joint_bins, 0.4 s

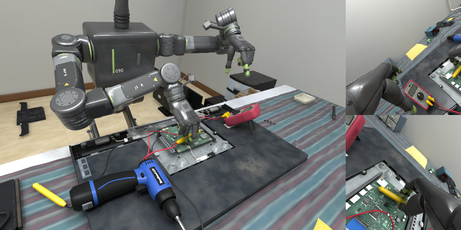R joints 82 12 -74 103 40 -95 72, 507 50 56, 1 0 -100, 99 14 1, 9, tips 15 33 124, 24 57 125, 6 57 125, -10 43 56, -22 42 51. L joints 99 76 -57 126 76 -77 40, 467 291 251, 25 -4 -97, -95 16 -26, 69, tips 15 12 123, 15 -101 125, 6 -43 74, -10 -40 66, -21 -39 60. Torso joints 190. Camera 915 -319 477, -69 50 -53, 55 83 8

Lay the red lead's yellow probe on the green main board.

126 128 126 128 125 130 129 0 128 128 128 128 128 128 128 128 128 128 128 128 128 128 128 128 128 128 128 128 128 128 185 128 128 128 128 128 128 128 128 128 128 128 128 128 128 128 128
